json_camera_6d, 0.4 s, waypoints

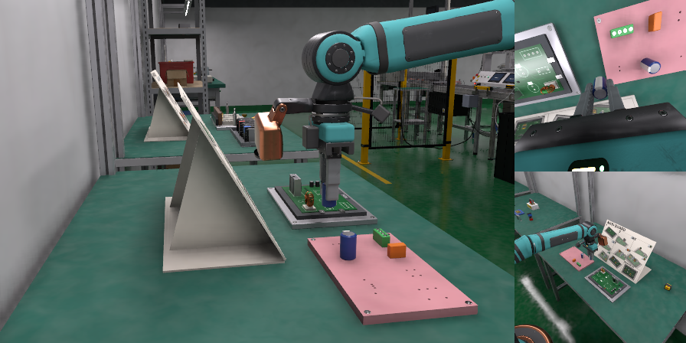R 124 33 868, 1 98 22, 16 22 -96, 24. Camera 321, -1 -97 -22
{"arm": {"position": [0.124, 0.033, 0.868], "rotation": [0.988, -0.048, 0.149, 0.156, 0.215, -0.964], "gripper": 0.024}}

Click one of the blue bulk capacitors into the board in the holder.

{"arm": {"position": [0.105, -0.030, 0.982], "rotation": [0.988, -0.048, 0.149, 0.156, 0.220, -0.963], "gripper": 0.000}}
